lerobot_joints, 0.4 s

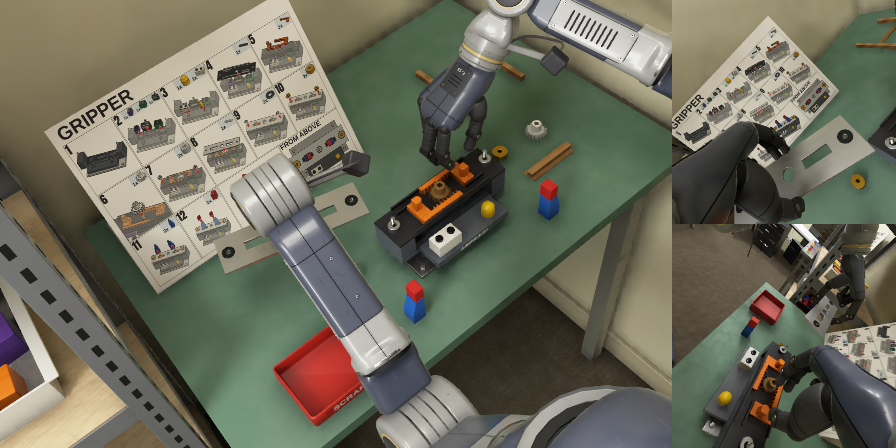R joints 22 61 -48 60 76 -90 -64, 571 -100 147, 0 0 -100, 4 100 0, 27, tips 15 26 124, 24 68 126, 7 68 125, -10 40 66, -22 39 60. L joints 0 43 -1 82 10 -88 -12, 618 161 171, 3 -1 -100, -96 27 -3, 56, tips 15 -11 124, 24 -81 125, 7 -81 125, -10 -42 56, -22 -41 51. Torso joints 597. Base. Camera 37 369 940, 55 -26 -79, -60 -79 -16
{"right_j1.pos": 22.1, "right_j2.pos": 61.4, "right_j3.pos": -47.7, "right_j4.pos": 59.6, "right_j5.pos": 76.2, "right_j6.pos": -89.8, "right_j7.pos": -63.8, "right_grip.pos": 28, "right_thumb_x.pos": 14.8, "right_thumb_y.pos": 26.0, "right_thumb_z.pos": 124.2, "right_index_x.pos": 23.5, "right_index_y.pos": 67.7, "right_index_z.pos": 125.5, "right_middle_x.pos": 6.5, "right_middle_y.pos": 67.7, "right_middle_z.pos": 125.4, "right_ring_x.pos": -9.9, "right_ring_y.pos": 40.2, "right_ring_z.pos": 66.0, "right_little_x.pos": -21.5, "right_little_y.pos": 38.9, "right_little_z.pos": 60.0, "left_j1.pos": 0.1, "left_j2.pos": 43.4, "left_j3.pos": -0.7, "left_j4.pos": 82.4, "left_j5.pos": 9.9, "left_j6.pos": -88.0, "left_j7.pos": -11.9, "left_grip.pos": 58, "left_thumb_x.pos": 14.8, "left_thumb_y.pos": -10.5, "left_thumb_z.pos": 124.2, "left_index_x.pos": 23.9, "left_index_y.pos": -81.0, "left_index_z.pos": 125.4, "left_middle_x.pos": 6.6, "left_middle_y.pos": -81.0, "left_middle_z.pos": 125.4, "left_ring_x.pos": -10.0, "left_ring_y.pos": -42.3, "left_ring_z.pos": 56.1, "left_little_x.pos": -21.7, "left_little_y.pos": -41.5, "left_little_z.pos": 51.3, "t1.pos": 596.8, "forward.pos": 0.0, "left.pos": 0.0, "turn_left.pos": 0.0}

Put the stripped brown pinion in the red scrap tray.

{"right_j1.pos": 17.9, "right_j2.pos": 61.0, "right_j3.pos": -48.0, "right_j4.pos": 57.4, "right_j5.pos": 75.6, "right_j6.pos": -87.7, "right_j7.pos": -64.3, "right_grip.pos": 28, "right_thumb_x.pos": 15.4, "right_thumb_y.pos": 25.9, "right_thumb_z.pos": 125.0, "right_index_x.pos": 23.5, "right_index_y.pos": 67.9, "right_index_z.pos": 125.6, "right_middle_x.pos": 6.5, "right_middle_y.pos": 67.9, "right_middle_z.pos": 125.5, "right_ring_x.pos": -9.9, "right_ring_y.pos": 40.3, "right_ring_z.pos": 66.1, "right_little_x.pos": -21.1, "right_little_y.pos": 38.8, "right_little_z.pos": 59.4, "left_j1.pos": 7.8, "left_j2.pos": 48.6, "left_j3.pos": 1.9, "left_j4.pos": 76.4, "left_j5.pos": 16.3, "left_j6.pos": -90.3, "left_j7.pos": -23.8, "left_grip.pos": 43, "left_thumb_x.pos": 15.8, "left_thumb_y.pos": -22.4, "left_thumb_z.pos": 123.3, "left_index_x.pos": 22.8, "left_index_y.pos": -74.7, "left_index_z.pos": 124.5, "left_middle_x.pos": 6.4, "left_middle_y.pos": -74.8, "left_middle_z.pos": 123.5, "left_ring_x.pos": -10.5, "left_ring_y.pos": -41.9, "left_ring_z.pos": 56.5, "left_little_x.pos": -21.0, "left_little_y.pos": -40.6, "left_little_z.pos": 52.1, "t1.pos": 596.8, "forward.pos": 0.0, "left.pos": 0.1, "turn_left.pos": 0.0}
